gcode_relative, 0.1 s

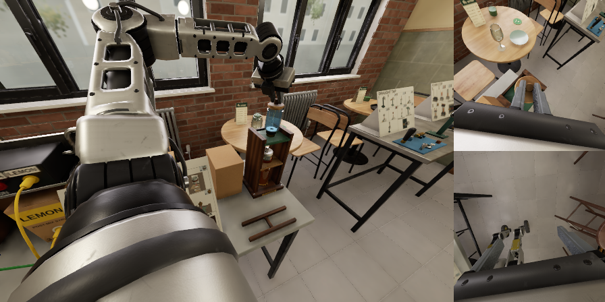R 325 -301 326, 0 0 -100, 0 -100 0, 110. L 502 455 431, 60 24 -76, 37 -93 0, 16. Base. Head 60 35. Camera 84 76 589, 41 71 -58, 87 -50 0

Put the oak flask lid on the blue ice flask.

T2 G91 G1 X-0.1 Y-0.3 Z-1.6 A0.0 B0.0 C0.0 S0.0
